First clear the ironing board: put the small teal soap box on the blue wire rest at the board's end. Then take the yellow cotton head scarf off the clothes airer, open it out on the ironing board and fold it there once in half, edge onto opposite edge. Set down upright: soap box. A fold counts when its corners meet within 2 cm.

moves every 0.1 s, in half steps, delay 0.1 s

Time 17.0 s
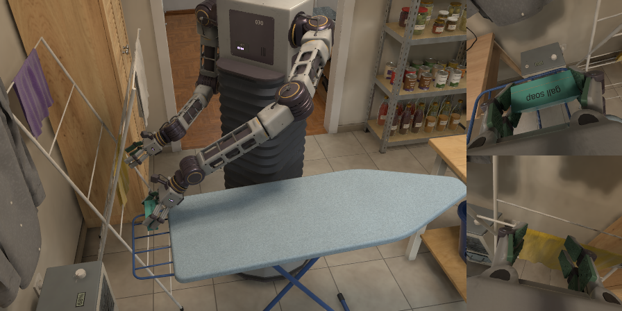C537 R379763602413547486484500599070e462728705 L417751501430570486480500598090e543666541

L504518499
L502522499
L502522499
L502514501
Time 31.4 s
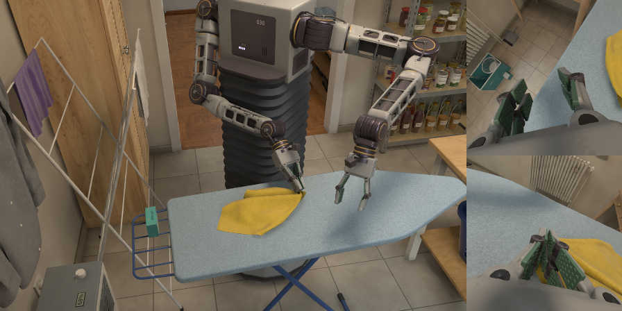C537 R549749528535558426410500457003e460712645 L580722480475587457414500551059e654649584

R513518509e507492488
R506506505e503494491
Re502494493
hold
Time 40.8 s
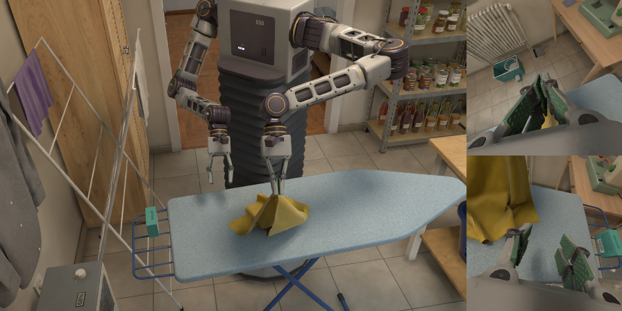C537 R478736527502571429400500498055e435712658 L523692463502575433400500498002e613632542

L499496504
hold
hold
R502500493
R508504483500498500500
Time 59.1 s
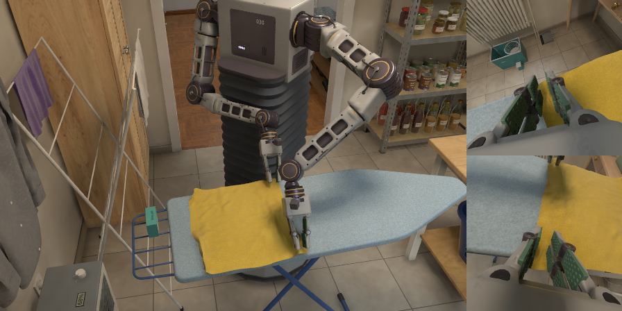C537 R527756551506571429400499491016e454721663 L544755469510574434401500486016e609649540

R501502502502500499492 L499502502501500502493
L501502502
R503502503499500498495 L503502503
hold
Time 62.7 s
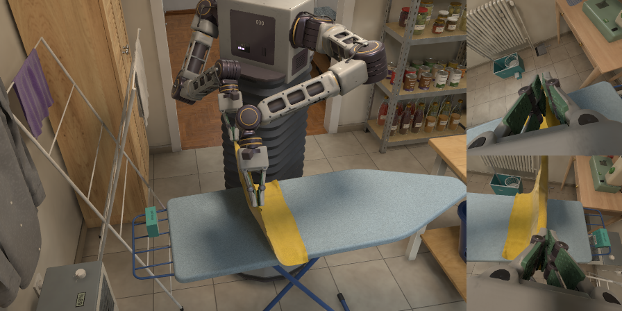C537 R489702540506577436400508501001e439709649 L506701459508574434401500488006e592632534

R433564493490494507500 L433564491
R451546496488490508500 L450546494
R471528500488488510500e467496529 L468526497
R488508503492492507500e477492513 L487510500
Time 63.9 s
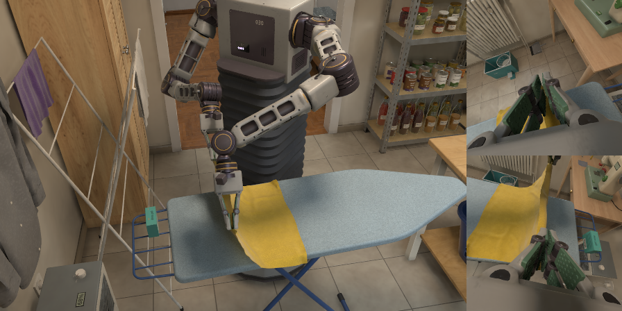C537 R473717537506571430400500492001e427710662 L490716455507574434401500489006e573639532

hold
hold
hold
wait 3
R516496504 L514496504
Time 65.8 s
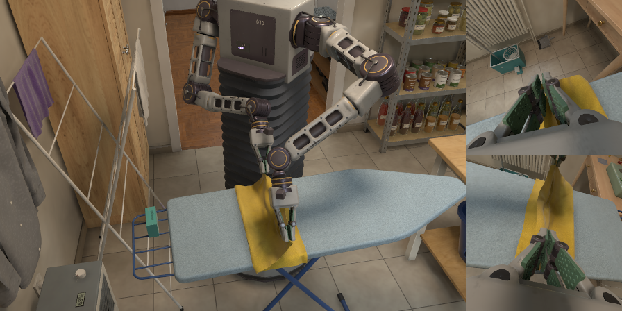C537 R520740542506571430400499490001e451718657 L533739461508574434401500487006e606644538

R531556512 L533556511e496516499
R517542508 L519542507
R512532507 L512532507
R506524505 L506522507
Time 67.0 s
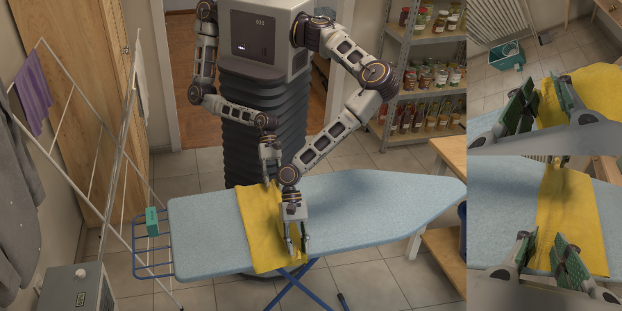C537 R526755544506571430400499490034e456720660 L540754463509574434401500487034e606649538

R501496502 L501494504
R501486504e508502500 L501484504
R501472504500500500518 L501472502500500500518
R501462504 L499460502
R499458502 L499456502
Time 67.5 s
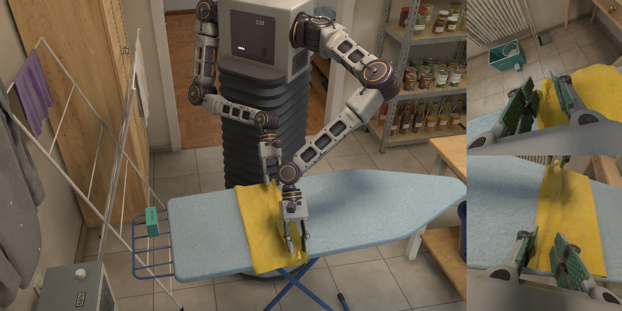C537 R527752544507571430400500490034e457720660 L541751463508575434401500487034e607649539

R499472502 L499472502
L501490502
L499496502
R501496502
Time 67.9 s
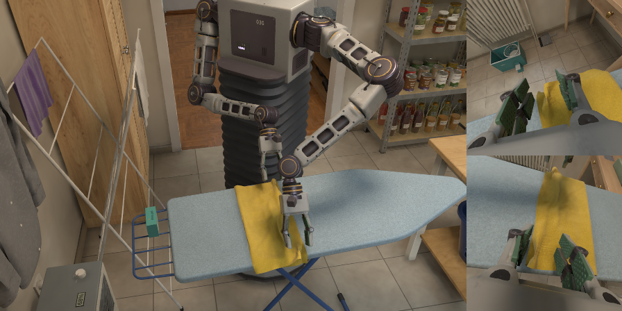C537 R526747544506571430400500490052e456720659 L541746463508575434401500487052e610647540

hold
hold
hold
R497490505499500498503 L502506506500502500488
R496480507499500498510 L504516507500506500478e495502497
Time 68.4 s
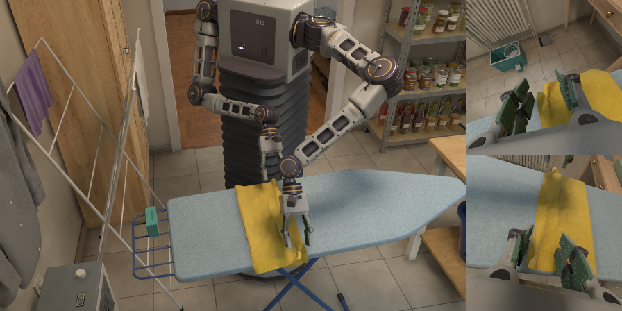C537 R527747544506571430400500490052e456720659 L540746463508575434401500487052e610647540

R494470514500502500500 L506524507498508501500e495504497
R491464519501502502506 L504524507498506501500
R490456524498502501500 L502518506
R486456531498502501504 L499512504500502500492
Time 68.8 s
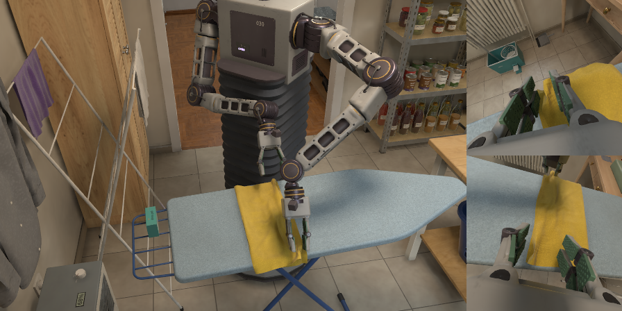C537 R525742546506571430400500491068e455721659 L542751463505574433400500492030e610648540

R482460537e487498519
R478462540 L501496504500500500493
R477466542498502499503
R476470545498502499505 L499500504500500500485
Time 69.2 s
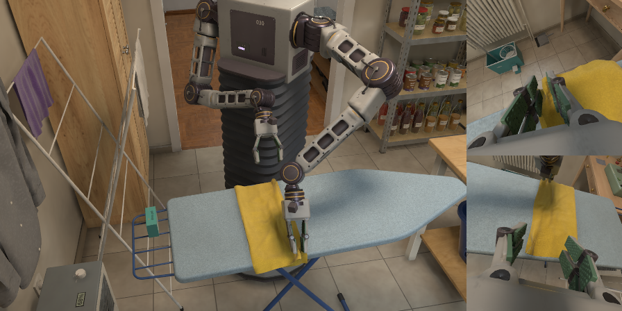C537 R522732553505570429400500492072e451720663 L541753464505574433400500492015e609648539

R476470545498502501500 L499498502
R475470543498502501500
R478474540
R481476535498502501503
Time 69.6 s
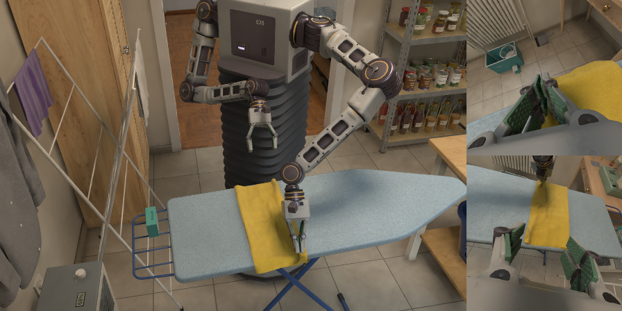C537 R517726563505569428400500493077e445721669 L541754464505574433400500492002e608648539

R485480527 L501496502
R491486517
R495492510
hold
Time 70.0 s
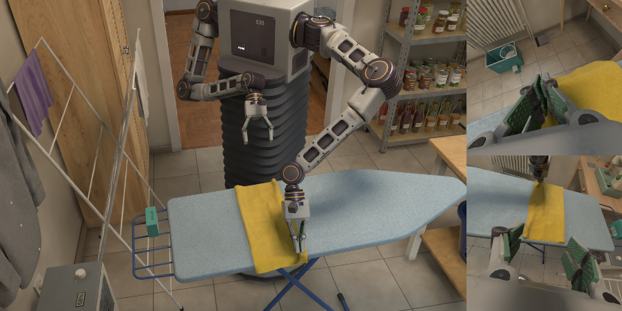C537 R513723568504568427400500494080e442721673 L541754464505574433400499492002e608648539

hold
L503488503
L506480505
L510474505
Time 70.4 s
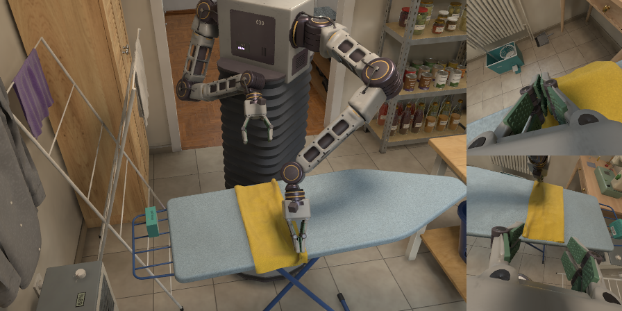C537 R513722569504569427400500494080e442721673 L542753464505574433400499492002e609648539

L512476505
L511484503
L511496503
L507504504
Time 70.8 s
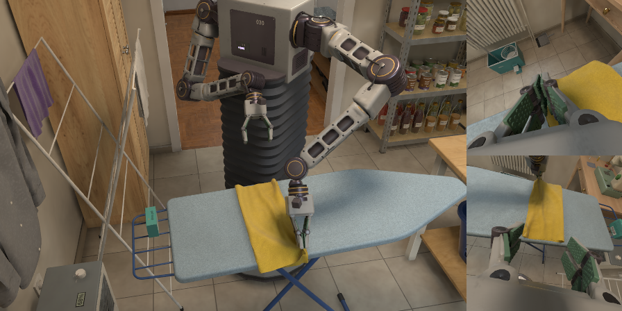C537 R513722569504569427400500494080e442721673 L544749464505574433400499492002e613647541

L506508505
L501510504
L497512503
L490508501
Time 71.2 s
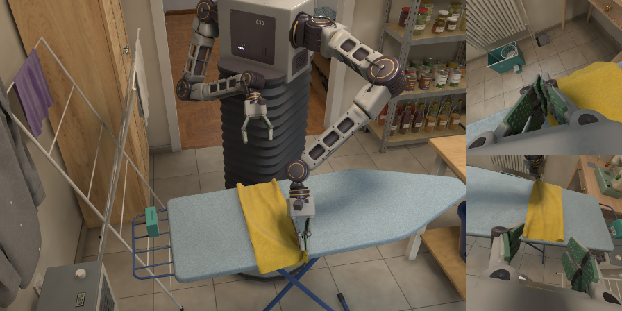C537 R513722569504569427400500494080e442721673 L545752464505574433400500492002e613647541

L485502500
L487498500
L490498501500500500513
L492496502
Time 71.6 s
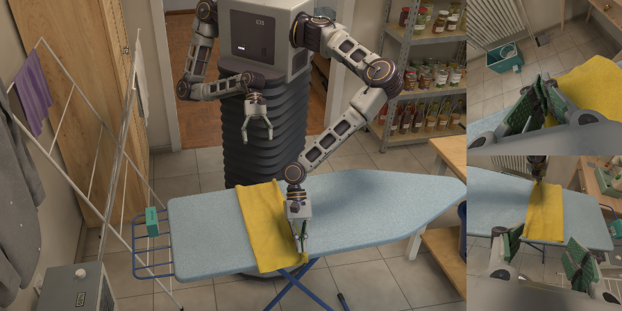C537 R513722569504569427400500494080e442721673 L543754464505574433400500492002e610648540

L497496503500500500519
hold
L501496504500500500511
hold
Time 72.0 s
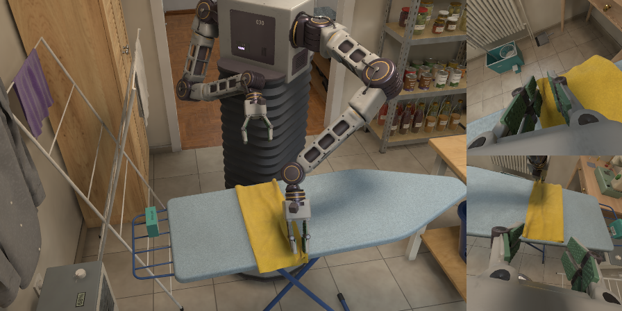C537 R513722569504569427400500494080e442721673 L542754464505574433400500492026e609649540

L499496502
hold
L501494502
L501484504
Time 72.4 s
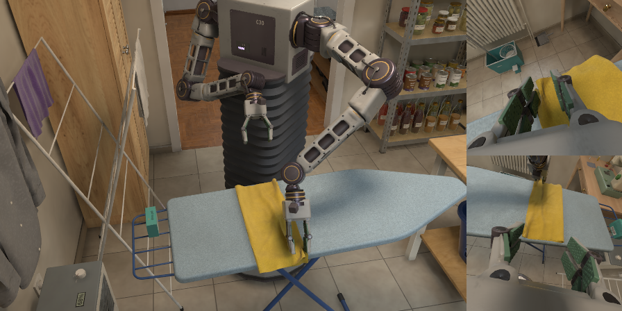C537 R513722569504569427400500494080e442721673 L542754464505575434400500492034e609649540

L501472504500500500517
L501460502
L501456502
L499470502
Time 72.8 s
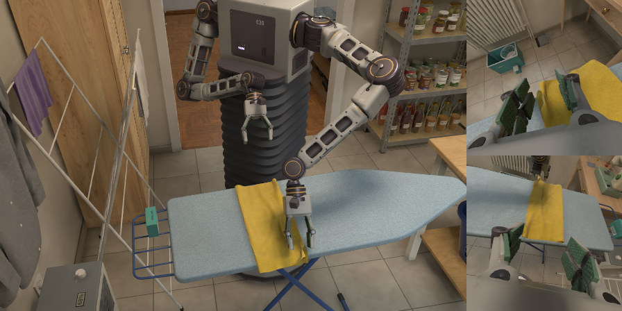C537 R513722569504569427400500494080e442721673 L542748464505575434400499492051e612647541

Re505502503 L499488502
hold
hold
L509492503498504499506
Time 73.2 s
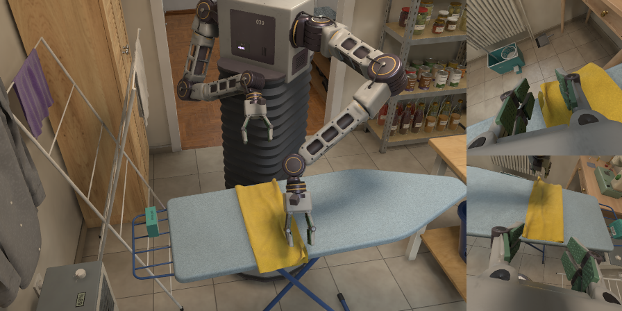C537 R513722569504569427400500494080e442721673 L542746464505575434400500492051e613646541

L521486506496512499520
L537478512494520500500
L549472517494528502517
L555474515492532502500
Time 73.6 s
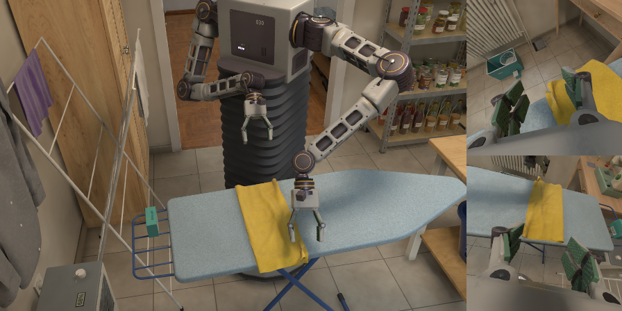C537 R513722568504569427400500494080e442721673 L548743465498573431400500504073e620645545

L556480515492534502507
L555488515492534502500
L553494516492534502504
L551498516492536502500
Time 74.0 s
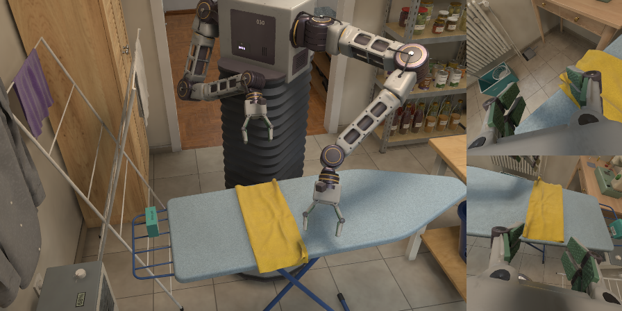C537 R513722569504569427400500494080e442721673 L560740468478568430404499529088e637645559

R499498502 L549496517493534504504
L551496516493534504500
L549496517493534504503
L538496514493526504500
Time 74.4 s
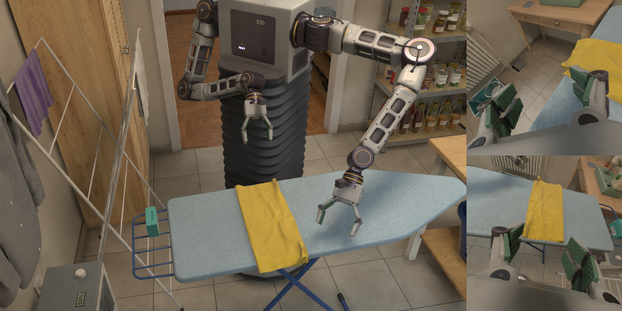C537 R513722569504569427400500494080e442721673 L571740471458564435415499553097e647645571

L524496510495516504500
L517496508497514503500
L519496507498514501500
Re503500495 L519496507498512501500e495482491
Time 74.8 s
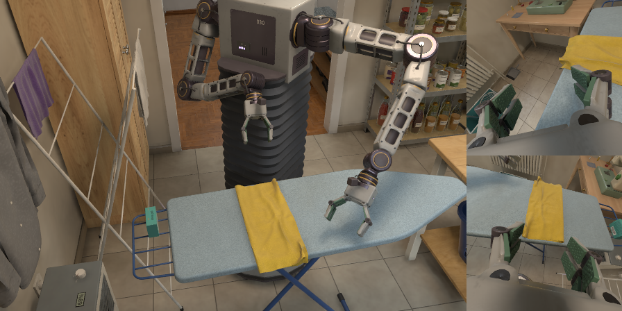C537 R513723569504569427400500494080e442721673 L577740472448560439424499565098e649643575

L517496509497512503500e496488493
L511496507
hold
hold
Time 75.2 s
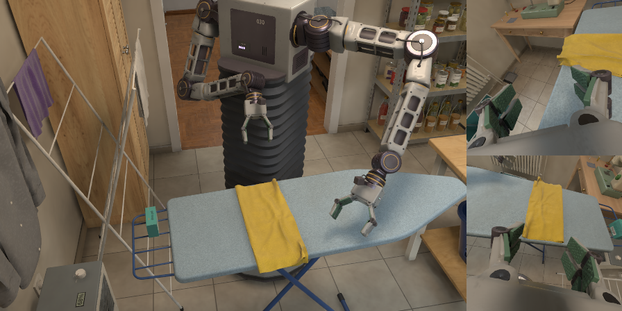C537 R513722569504569427400500494080e442721673 L580740473443558442428500570098e649640574

L499496502499502498500
hold
L501498504500500500500
hold
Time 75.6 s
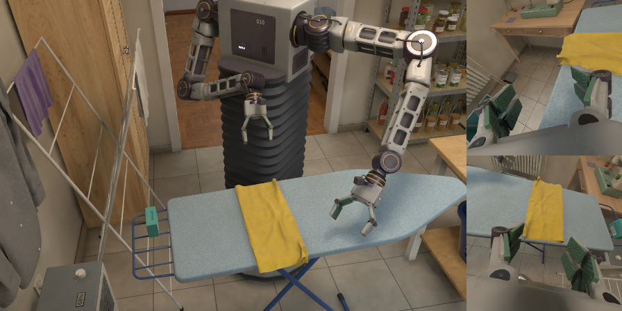C537 R513723569504569427400500494080e442721673 L580740473443559443429500570098e649640574

hold
R508506493500500500490 L492496502500494500500
R514516485500498500470 L485496500502490499493
R516518485 L485496498501490498500
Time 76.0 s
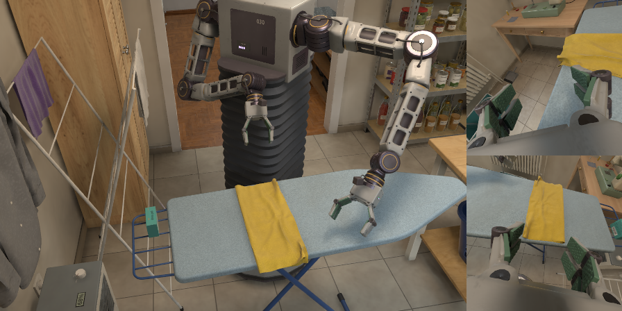C537 R514724567504569428400500494077e443721673 L579740473445559441427500568098e649640574

R513514488 L487496500501490498500
R512512490 L486496502502490499500
R512510490 L488496503504490499500
R512512490500498500500 L488496503503492497500
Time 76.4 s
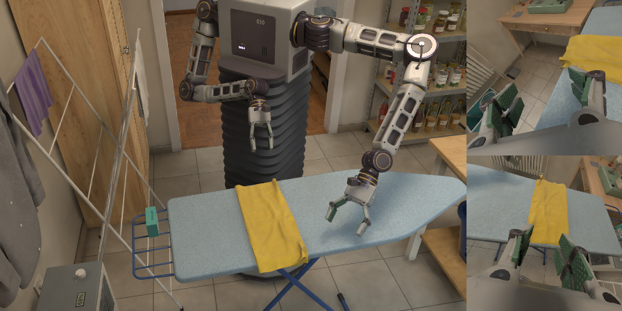C537 R517728564505569428400500493050e445721671 L577740472450561438422499562091e649643575

R512512490 L488498501501492498500
R512514486502500499479 L485498500502488499493
R518518482e524504482 L479498500504484499500
R523522479500498500500e524504482 L475498499503482497500
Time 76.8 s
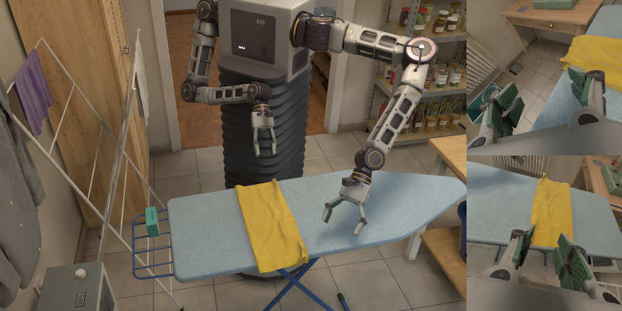C537 R520731560505570428400500493039e447721668 L574740472456563436417499556086e650646576

R523526479500498500479e522502481 L475498499503482497493
R527530471502498499500e527496477 L468494499506476498500
R533540463502498499479e535494471 L462496497507470496492
R534544459e535494471 L453496495507466496500
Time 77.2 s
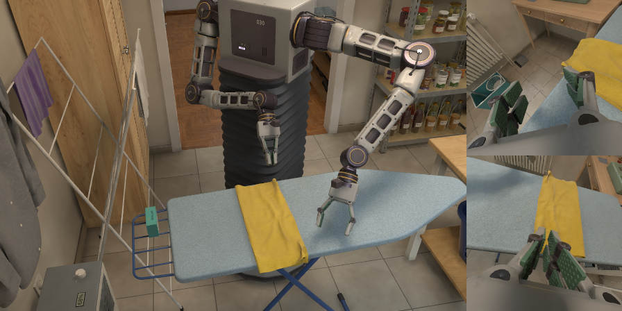C537 R526739554506571429400500491006e452722664 L567741471468567432409498541074e647649572

R528548462500498500500e532494474 L451502496509466495492
R520546469e527494479 L446504495507466496500e431482422
R512542478 L445508498506466498493e428498432
R509536489 L435516498508460500500e414512428
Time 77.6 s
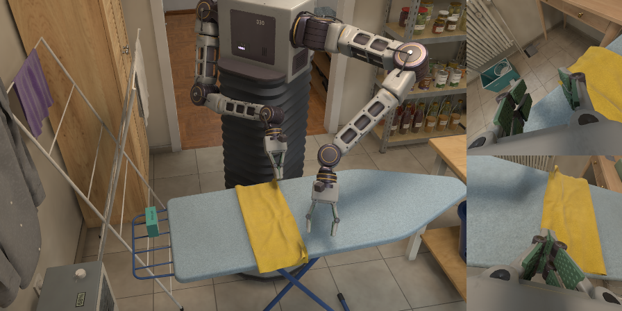C537 R532750545506571430400500491000e459720659 L558742469487571431402500519059e636643558

R505526496 L429516498506462500500e408516429
R500518500 L444512500506472500497e427516451
R499510502 L465504500504482499500e452510471
R500502506500500500500 L486500502500490500500e472500483
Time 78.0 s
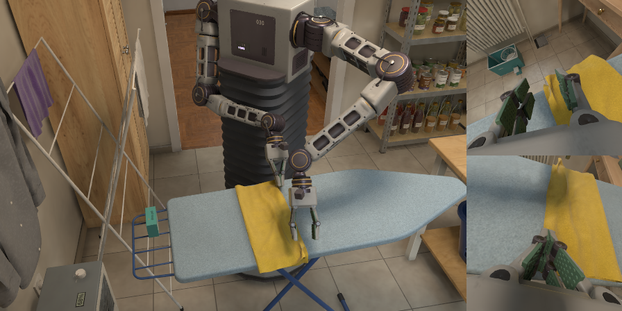C537 R533756543507571430400500490000e461720658 L546745468504574433400500495051e620646545

R498502513
R497498518
R496498520 L501494502
R496498520
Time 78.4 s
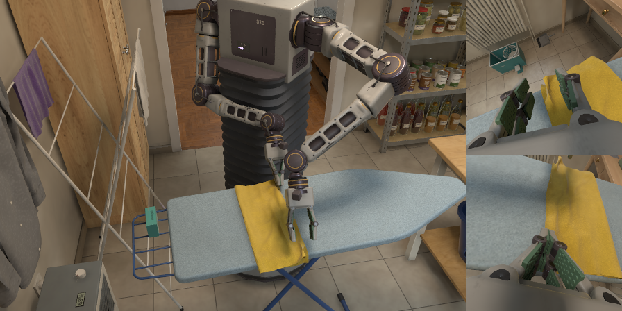C537 R532756545507571430400500490000e461721660 L545745469505574433400500492051e617646543

R494498516
R497494511 L499496502
R500488506500500500510
R499478504
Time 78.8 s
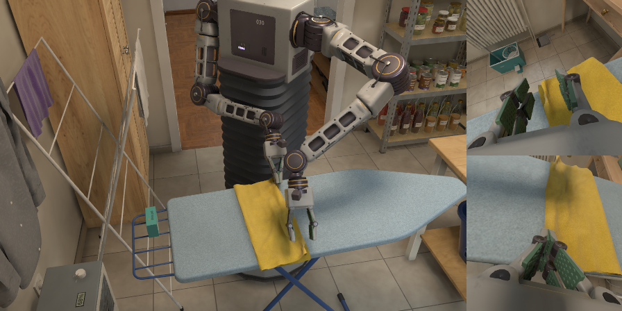C537 R532756548507571430400500490000e459721662 L544745468505574433400500492051e617646543

R497470505500500500537
R492462509
R489458512500500500531
R489462512
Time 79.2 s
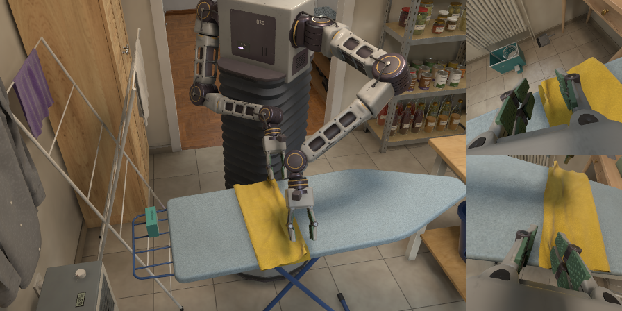C537 R531749549507571430400500490043e458721662 L544745468505574433400500492051e617646543

R490470509
R495482506
hold
R501496502
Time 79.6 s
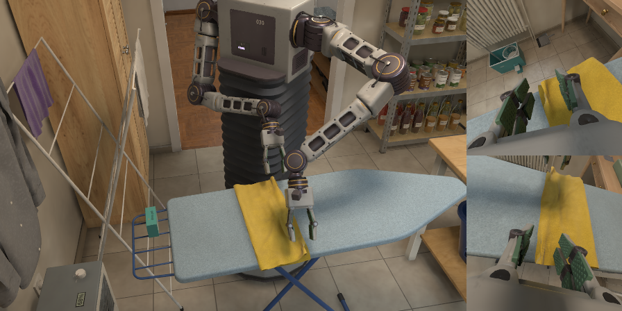C537 R529744550507571430400500490050e456721661 L544745468505574433400500492051e617646543

hold
R499496504500500500507 L499496502500500500493
R496490507 L500500500
R489482514498500501521 L503506497500500500480
R482466522498502501500e489504514 L507514494
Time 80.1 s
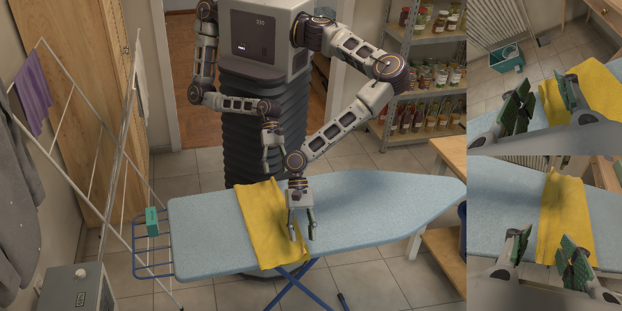C537 R529744551507571430400500490057e455721662 L544746468505574433400500492044e616646543

R474452533498502499526 L505522490500500500492
R466444541498502499500 L505522490
R459442545498504501526 L503520495
R455446547498504501500 L500512500
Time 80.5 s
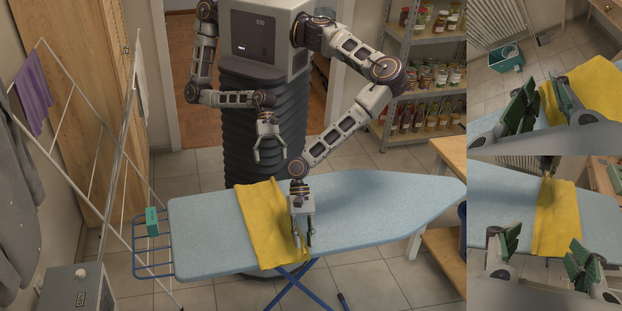C537 R524735557506570429400500491091e451721666 L546751465505574433400500492028e614648542

R455452545498502501514 L501508502500500500491
R465464536498502501500e477502521
R476474526
R488486514
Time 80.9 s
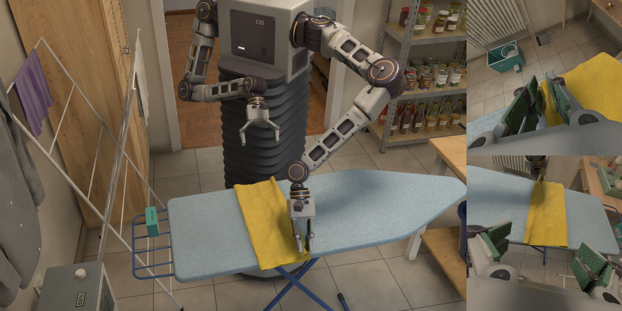C537 R515725566505569427400500493112e443721672 L546754465505574433400500492019e613649541

hold
hold
L499496502500500500481
L499496502
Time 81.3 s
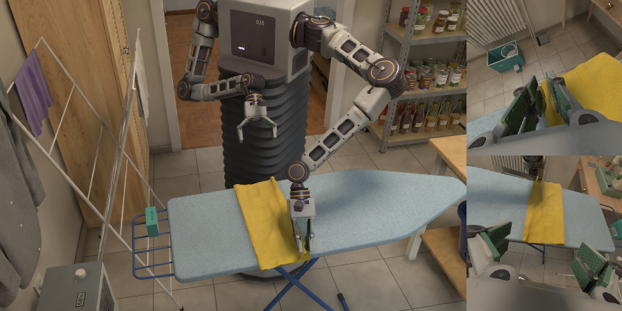C537 R513723567505569427400500494112e442721673 L546754465505574433400500492019e613649542

hold
hold
hold
hold
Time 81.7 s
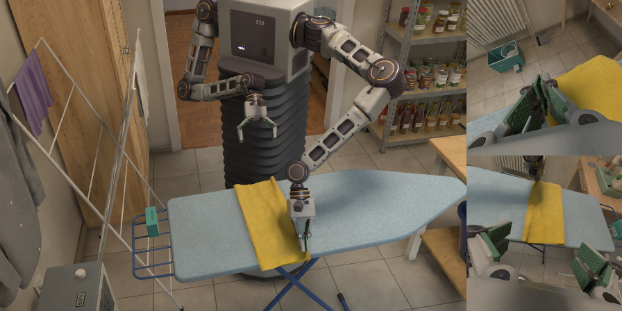C537 R513723567504569427400500494112e442721673 L546754465505575434400500492002e613649541

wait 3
L501496502
hold
hold
L503490503
L507484504
L511482503
L515486502
